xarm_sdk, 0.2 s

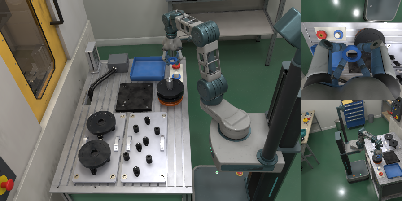R 361 -427 210, 0 0 -100, 69 72 0, 50, tips 0 -34 157, 34 0 157, 0 35 157, -35 0 157. Base. Camera 304 899 1203, 11 -70 -70, -99 -7 -9
arm.set_servo_cartesian([361.3, -426.8, 210.3, -179.9, 0.2, 136.0])
arm.set_gripper_position(267)
arm.move_thumb(0.0, -34.4, 156.6)
arm.move_index(34.2, 0.0, 157.2)
arm.move_middle(0.0, 35.0, 157.1)
arm.move_ring(-35.3, 0.0, 157.0)
base.move(0.0, 0.0, 0.0)

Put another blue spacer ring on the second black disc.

arm.set_servo_cartesian([368.5, -389.5, 211.2, -180.1, -0.1, 136.0])
arm.set_gripper_position(188)
arm.move_thumb(0.0, -23.2, 153.0)
arm.move_index(17.0, 0.0, 150.7)
arm.move_middle(0.0, 16.5, 150.6)
arm.move_ring(-16.8, 0.0, 150.5)
